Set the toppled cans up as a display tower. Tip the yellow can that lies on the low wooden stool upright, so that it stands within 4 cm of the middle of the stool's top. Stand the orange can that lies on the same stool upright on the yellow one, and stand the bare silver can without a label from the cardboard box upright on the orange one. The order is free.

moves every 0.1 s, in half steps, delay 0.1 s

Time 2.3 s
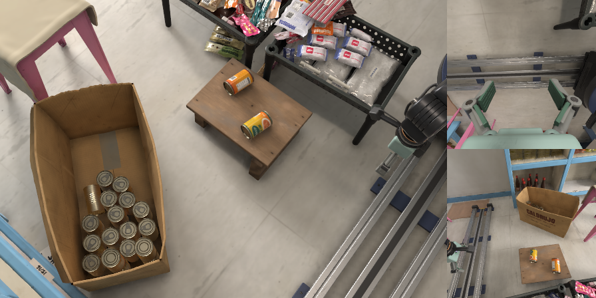C566 R614773365500600499563500577096e633710380

hold
R494500501500504500500
R482502506501510502500
R468504509502516503500
R458506511505520504500
R449506512506524506500
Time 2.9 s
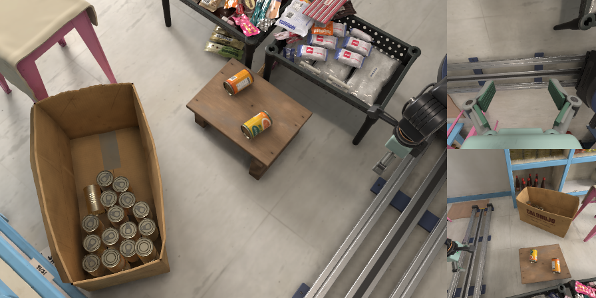C566 R612773366499600500567501575096e631710380

R442506511506528506500
R435506515507532508500
R431508520509534507500
R426512525510536506500
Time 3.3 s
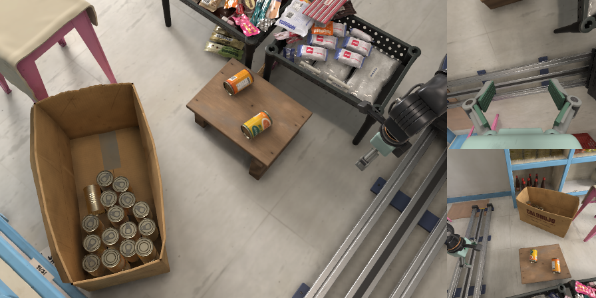C566 R602774368497600503578501563096e624712380

R424516524510538506500
R420518526511540507500
R418518527513540506500
R418518530513542506500
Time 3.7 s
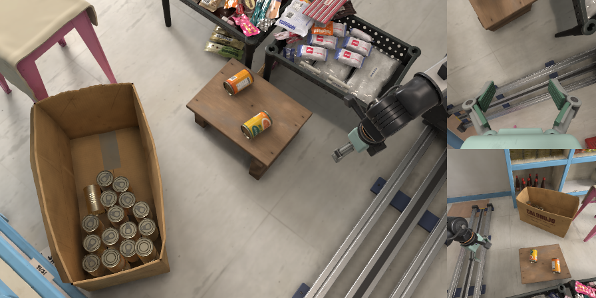C566 R589777372495599510590500544096e613714379

R417520533515544505500
R417524533515546505500
R415526534516544504500
R417526533517544502500
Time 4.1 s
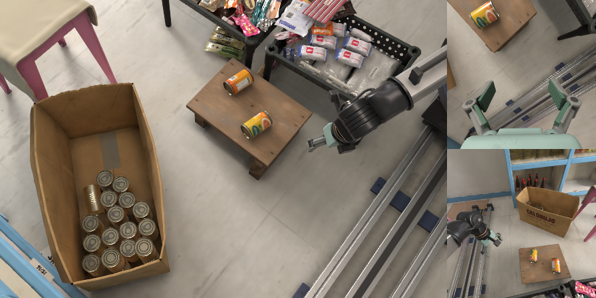C566 R575780378496598520598500520096e599718378

R422526532517544502500
R423526531519546500500
R426528532518544499500
R427530534519544496500
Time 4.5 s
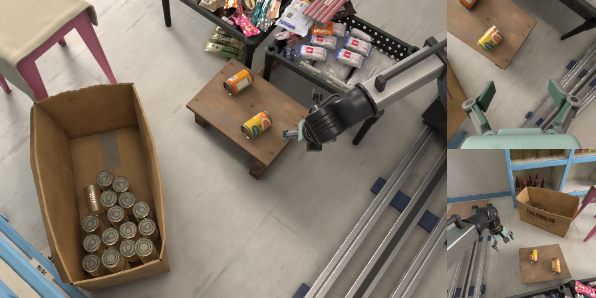C566 R561785383502595530600500493096e582724377

R431530536519542496500
R433534537519540496500
R438538537518538494500
R441540537517538493500
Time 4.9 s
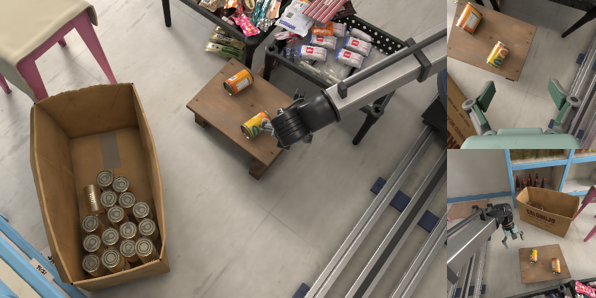C566 R549790389513592538595500468096e564731378

R443540533517536493500
R447540531517534493500
R453542530516532491500
R457544530513530490500
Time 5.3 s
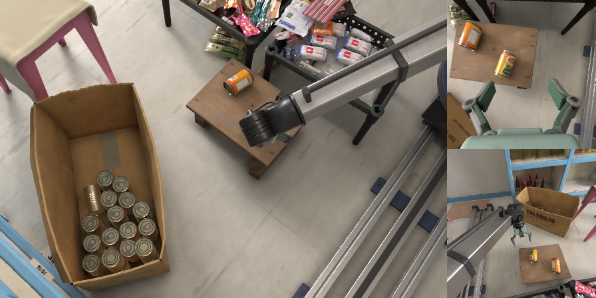C566 R539797396525587543586500448096e547740380

R462544530513530490500
R463542529511526491500
R466540525511524491500
R469538523511522491500
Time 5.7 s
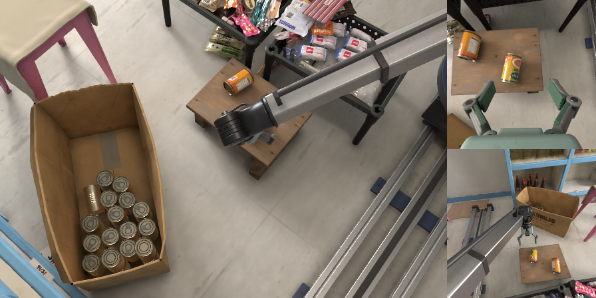C566 R533804401538582544575500434096e533750384

R473538521509520492500
R478536518507518491500
R481532516507516491500
R482528513505514492500
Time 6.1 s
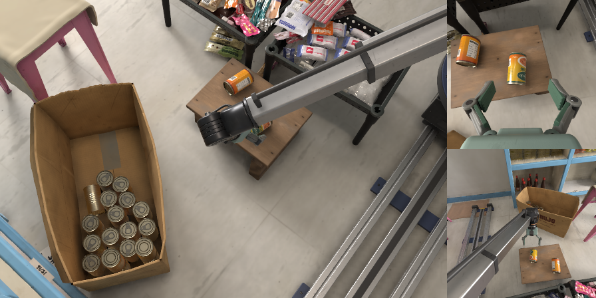C566 R528811405547577543567501425096e523759387

R483524510506512494500
R488516507
hold
hold
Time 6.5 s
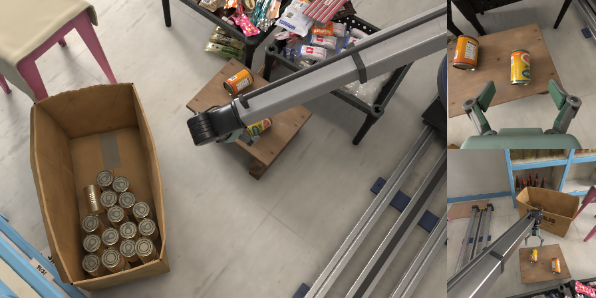C566 R525815407553574541561500421096e517764390

hold
R503504501500500500485
R505508504
R510514508
R513516511
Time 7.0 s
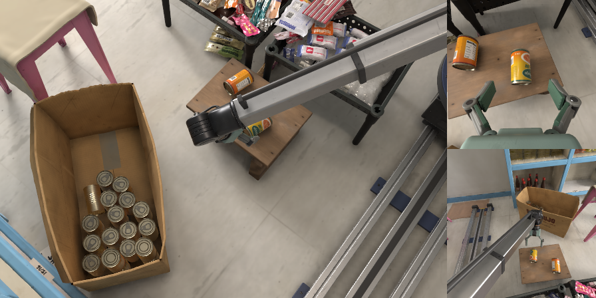C566 R525816407554574541560501420091e517765390

R517520513
R519522517
R520526518
R519528521
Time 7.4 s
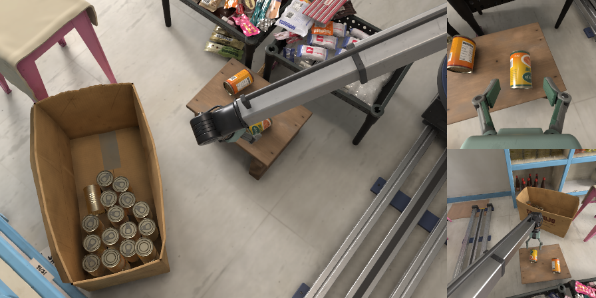C566 R528819409554574541560500420081e519768392

R519528521500498500500
R519528521
R521528520
R520528518
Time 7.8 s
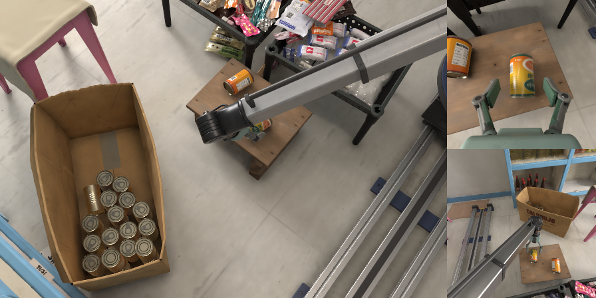C566 R531824412553574542561501421081e523772395

R519526517
R517522513
R515518510
R511514507
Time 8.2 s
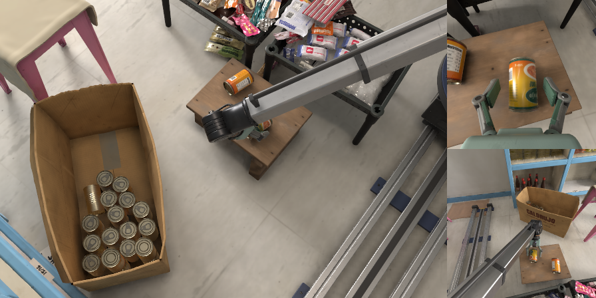C566 R534828415553574542561501421081e526776397

R508508505
hold
hold
hold
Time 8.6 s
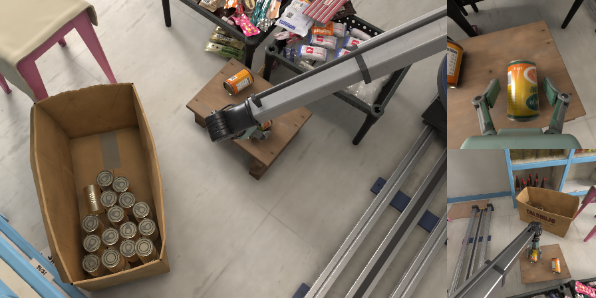C566 R536830416553574542561501421081e527778398

R500500500500500500460
R500500500500500500460
R500500500500500500460
hold
R500500500500500500460
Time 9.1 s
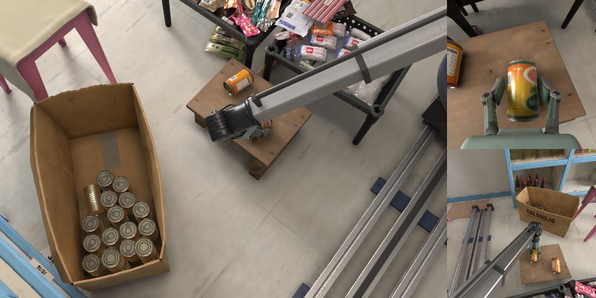C566 R536830416553574542561501421053e528778398

R500500500500500500490
R500500500500500500490
R500500500500500500490
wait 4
R497496499498500501500
R497492499498500504500
R497486502494500506500
R499484503493500509500
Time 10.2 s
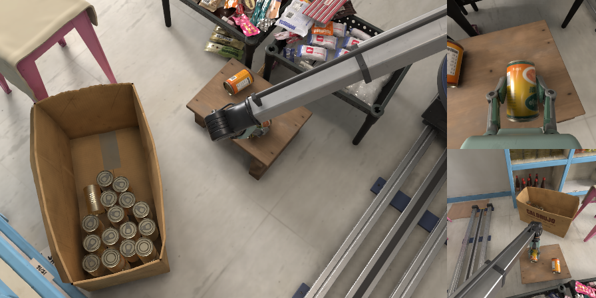C566 R536830416552575541561500421052e528777399

R499482503492500510500
R500480500493500511500
R498476501491500512500
R497474499489500513500
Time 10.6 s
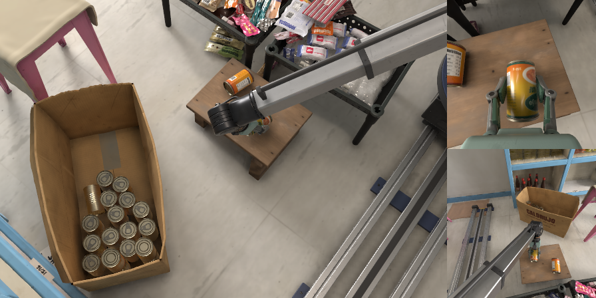C566 R536827417548579538561500421052e530772401

R497472502488500514500
R497474502489500516500
R498478504487500517500
R499482505485500518500
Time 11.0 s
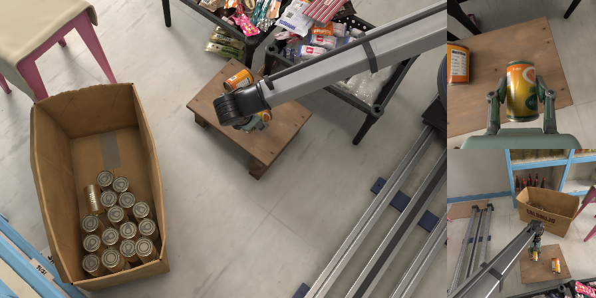C566 R535822417541585532561501421052e534765404

R497488506484500521500
R495494508483500522500
R494498506480500526500
R493500509479500527500
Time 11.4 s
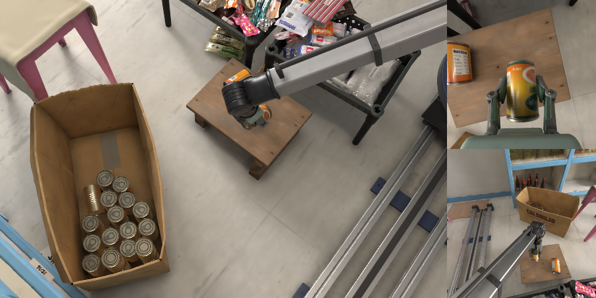C566 R535821418530592524561500421052e539759409

R494500513476500530500
R493502516474500531500
R494500517474500534500
R497500518474500534500
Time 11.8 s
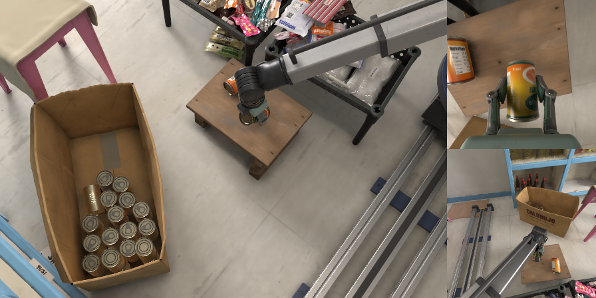C566 R534821420513599510561500421052e547756417

R496498521472500535500
R497498523472500535500
R495498524471500538500
R495496524473500537500
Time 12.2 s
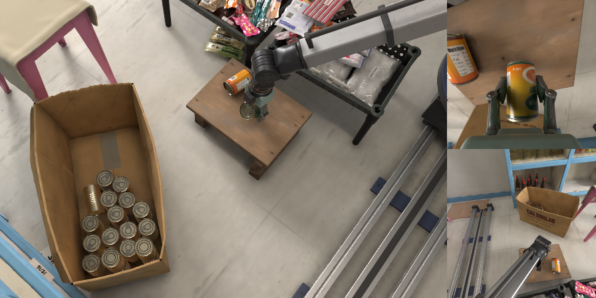C566 R533821424493600494561500421052e558754428

R496496521472500535500
R496496521474500534500
R498498520474500531500
R497496518476500530500
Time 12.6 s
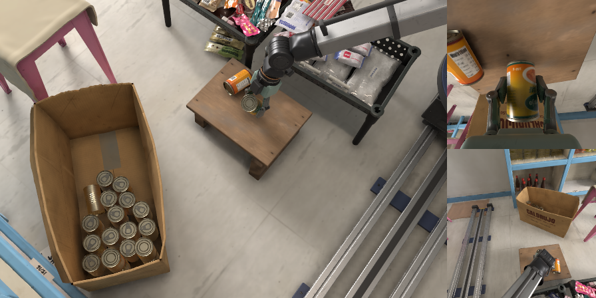C566 R532821427472594479561500421052e569756439

R496496514479500527500
R495498512480500526500
R495498508483500522500
R498500508484500521500
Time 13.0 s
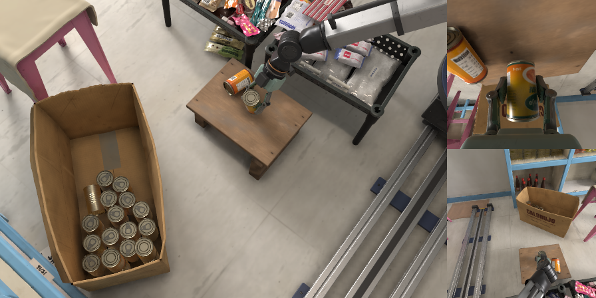C566 R531820430458585467561500421052e577760448

R499502505487500517500
R499506505489500516500
R498506504489500513500
R499510505491500512500
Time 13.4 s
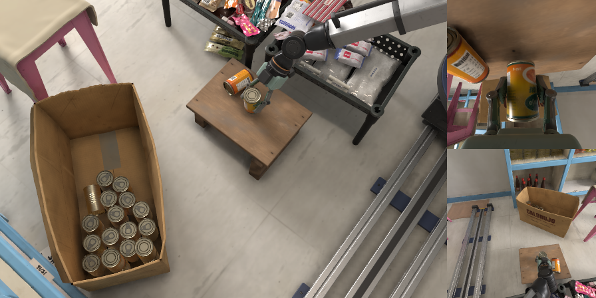C566 R531821431449577461561500421052e581764452

R499512505492500510500
R499512505492500510500
R499510503493500509500
R500510500493500509500
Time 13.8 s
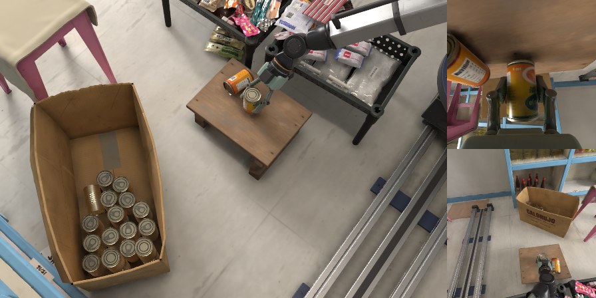C566 R531823432445572457561500421052e583768455

R502508499
R500506500496500505500
R500502500
hold
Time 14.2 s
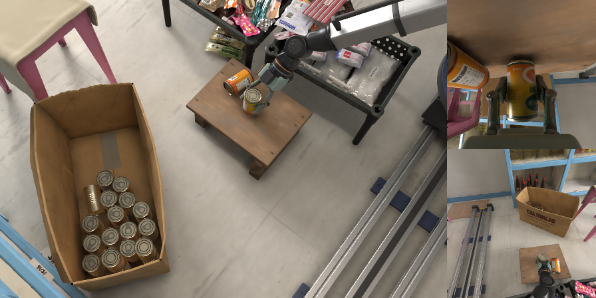C566 R531824431442568455561500421052e584771456

R500500500
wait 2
R500500500
R500504500
R499506498
R499508498
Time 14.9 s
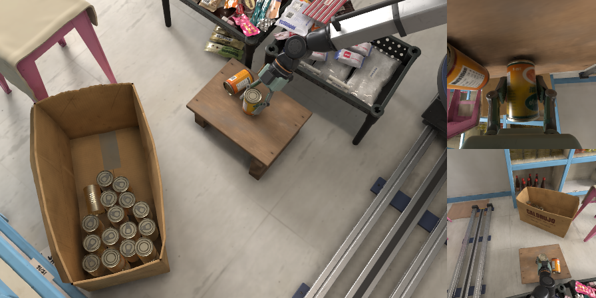C566 R531825431442568455561500421052e584772456

R499508498
hold
R502506499
hold
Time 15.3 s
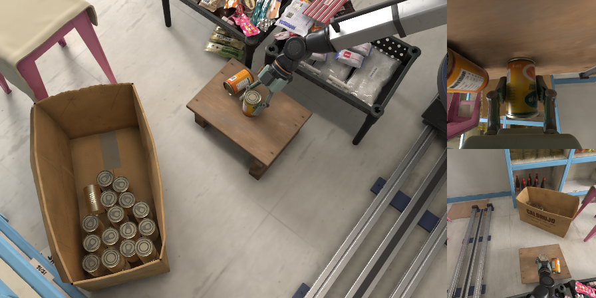C566 R530826431442568455561500421052e584773456

R502504499
R500504500
R500506500
R500506500
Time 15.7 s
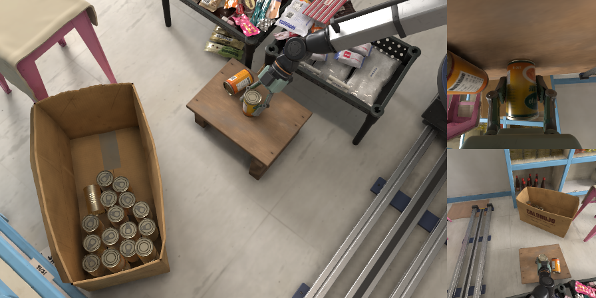C566 R531827431442568455561500421052e584774456

R501506502
R500506500
hold
hold
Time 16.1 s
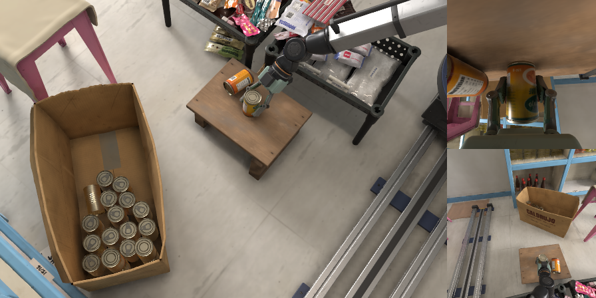C566 R531828431442568455561500421052e584775456

R500500500
hold
hold
hold
hold
hold
R500500500500500500523
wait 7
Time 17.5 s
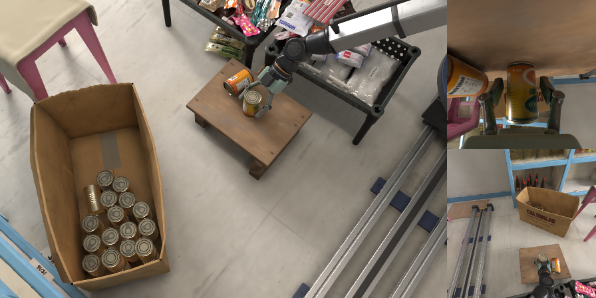C566 R531828431442568455561500421075e584775456

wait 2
R505494504
R512486509
R523476515
R529470518502500499500
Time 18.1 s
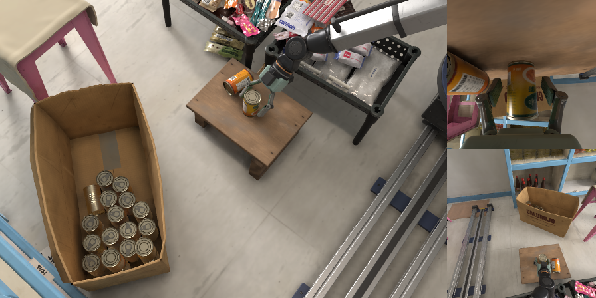C566 R532826432442568455561500421075e585774456

R533466525
R535462528502500496500
R533460529
R530462527
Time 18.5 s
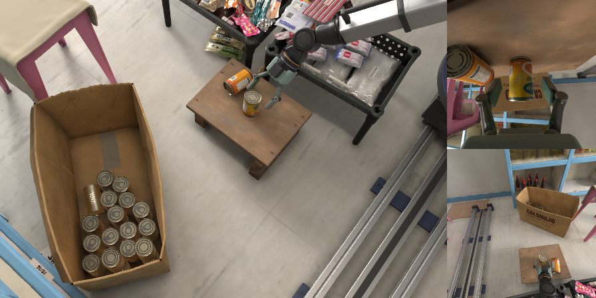C566 R538820436443569456561500421075e590768459

R523468524502500499500
R520476518
R513484511
hold
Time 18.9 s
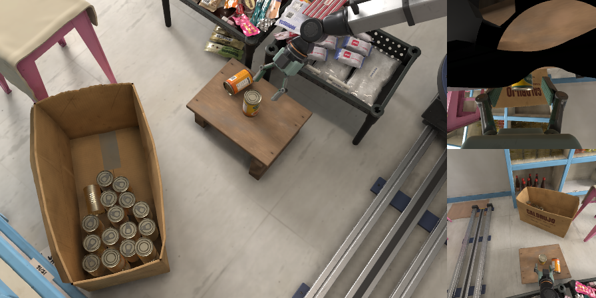C566 R542815440443570456561500421075e595762462

hold
hold
R496498505502500496500
R494496510505500492500
R490492515507500491500
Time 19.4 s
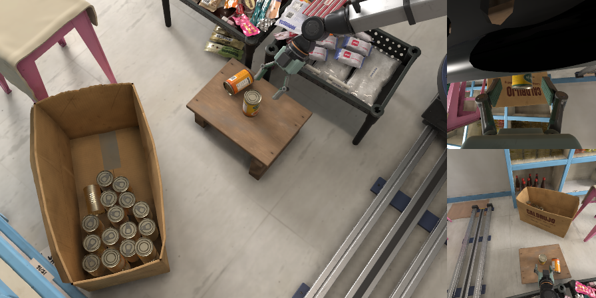C566 R542814440444570457561500421075e595761463

R490490518508502490500
R486490520509502488500
R485492523511502487500
R480494526512500486500
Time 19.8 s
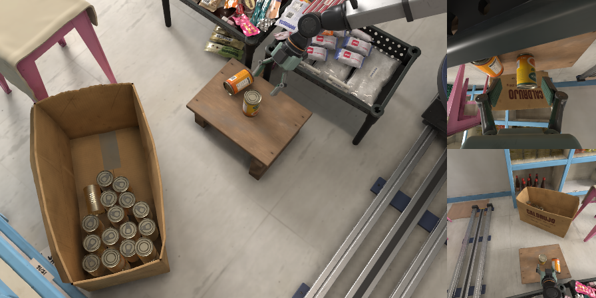C566 R541813443448575460561500421075e592758464

R478494529512500486500
R475498529513500483500
R473500530513502483500
R464504530515500482500
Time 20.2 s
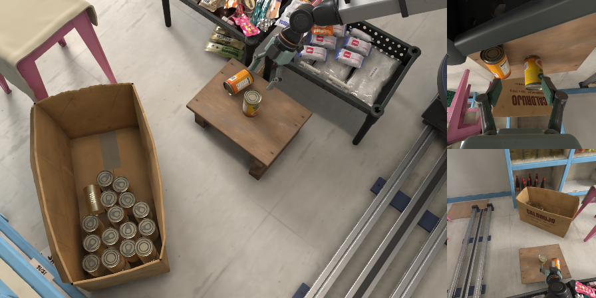C566 R537812448454582465561500421075e585754465

R459510533516500479500
R454516532516500479500
R453522530516500479500
R460526523514500485500
